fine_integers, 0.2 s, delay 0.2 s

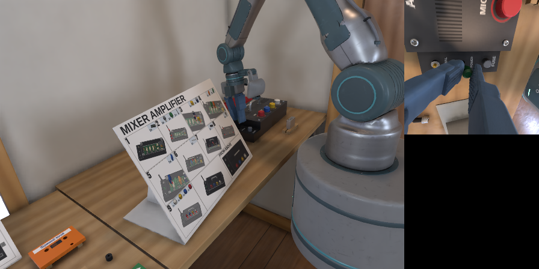R 452 -138 879, -19 5 -98, -95 23 20, 14. Base. Camera -46 691 1282, 58 -69 -43, -78 -62 -7
45205,-13838,87934,18646,-23598,-2388,1384,0,0,0

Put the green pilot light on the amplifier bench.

43345,-14740,90424,18077,-24063,-2462,39,-4,0,-2
